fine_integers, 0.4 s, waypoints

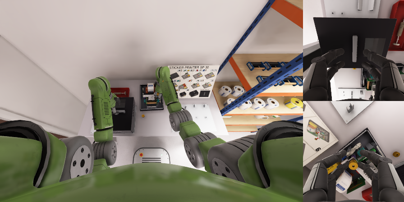R 565 -70 114, 0 0 -100, -83 56 0, 32, tips 18 -24 147, 18 24 147, -18 17 148, -18 -19 149. L 409 253 188, 0 0 -100, 100 0 0, 46, tips 18 31 147, 18 -31 147, -18 -31 146, -18 31 147. Base. Head 0 60. Camera 100 1 827, 50 0 -87, 0 -100 0
56544,-6981,11402,14766,-27703,29,3162,1843,-2378,14655,1842,2384,14659,-1842,1699,14794,-1842,-1854,14895,40859,25285,18752,22155,22252,26,4602,1847,3097,14660,1842,-3105,14665,-1842,-3125,14644,-1842,3123,14659,0,0,0,16,10478

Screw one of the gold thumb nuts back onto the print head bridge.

56251,-6660,11365,10324,-29638,38,3178,1842,-2372,14657,1842,2374,14664,-1842,435,14322,-1842,-838,14596,40874,25294,18737,22158,22254,31,4635,1848,3029,14650,1842,-3060,14602,-1842,-3159,14636,-1842,3156,14651,-41,-4,0,11,10476
